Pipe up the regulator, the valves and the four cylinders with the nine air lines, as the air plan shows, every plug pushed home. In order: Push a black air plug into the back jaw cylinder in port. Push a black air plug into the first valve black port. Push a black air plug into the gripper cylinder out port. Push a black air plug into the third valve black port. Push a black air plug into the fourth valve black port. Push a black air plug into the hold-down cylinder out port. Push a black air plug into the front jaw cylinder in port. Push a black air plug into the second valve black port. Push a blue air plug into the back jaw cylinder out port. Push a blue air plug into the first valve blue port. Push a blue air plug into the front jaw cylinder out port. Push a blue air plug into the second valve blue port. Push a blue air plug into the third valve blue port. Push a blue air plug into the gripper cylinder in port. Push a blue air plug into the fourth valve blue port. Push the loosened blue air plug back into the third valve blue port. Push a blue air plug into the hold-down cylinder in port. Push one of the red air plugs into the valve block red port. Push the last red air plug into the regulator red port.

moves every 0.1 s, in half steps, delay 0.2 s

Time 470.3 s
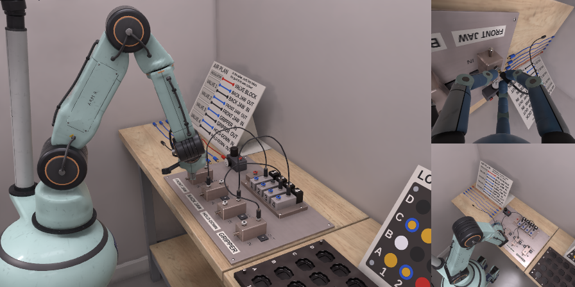C526 R480667561501565576502424565015t500481646i512507649m488507648e446545511

hold
hold
Ri496499499
Ri495498499
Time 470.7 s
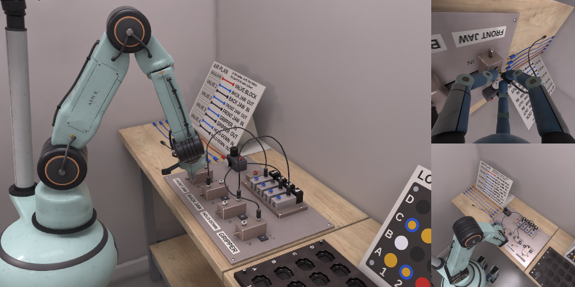C526 R480667561501565576502424565015t500481646i512508649m488507648e446546511

hold
hold
R500502500i495498499
R500504500
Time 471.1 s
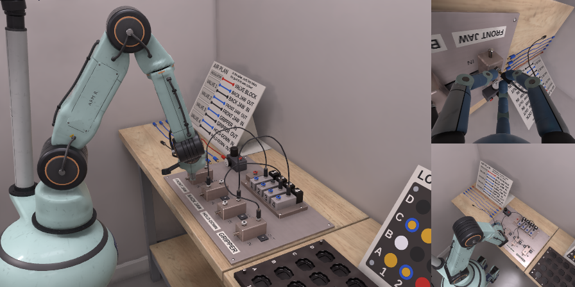C526 R480667561501565576502424565015t500481646i512507649m488507648e446546511

R500506498
hold
hold
hold
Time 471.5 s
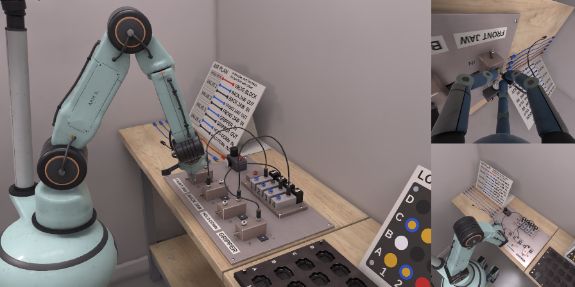C526 R479668561501565576502424565013t500481646i510507650m489507648e447546511

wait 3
Ri498499499m501500499
Ri499500500m501500500
Rt500498500i502501500m498501500
Rt500495500i504502500m496502500
Rt500494500i510505498m491505499
R500500500498500500500t500499500i511506497m493504499
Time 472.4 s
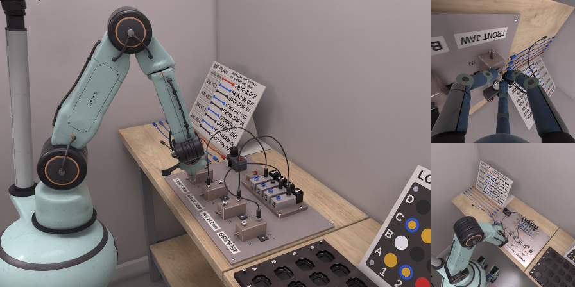C526 R479668561501565576502424565019t500478646i513508650m487508648e447546511

R500498502494500501500t500503500i506503497m496502499
R500498502488500499500i501500499
R500496504482500500500t500502500
R498496504476500501500i498499500
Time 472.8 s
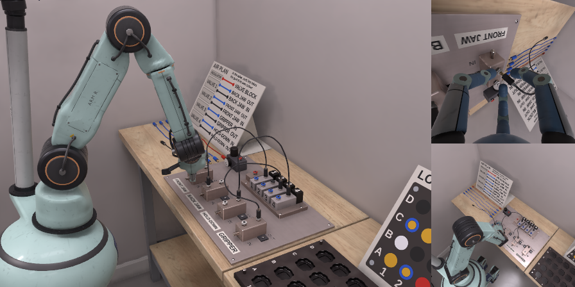C526 R479668561501568573502427568027t500479646i520512647m482511647e445545511

R499496506474500501500
R501496506474500501500m501500500
R501496506474500501500
R501496506474500501500
